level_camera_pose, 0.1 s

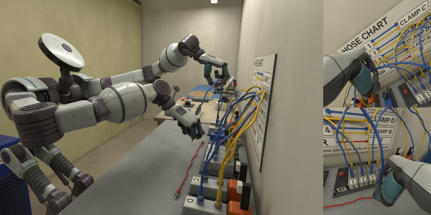R 143 318 817, 31 91 27, 62 2 -79, 0, tips 24 43 133, 27 70 135, 9 55 79. L 278 108 962, 21 98 -6, -93 22 30, 0, tips 23 -49 134, 28 -63 135, 9 -56 79. Base. Camera 433, 0 22 98, 100 -1 0
R536580454531591527562502421000t500500500i500500500m500500500 L570527491521598494407522530000t500500500i500500500m500500500 B500500500

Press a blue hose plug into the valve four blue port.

R540579445536591521552500414000t503511495i502490495 L573527487523597493408524531000t503493497i501506497
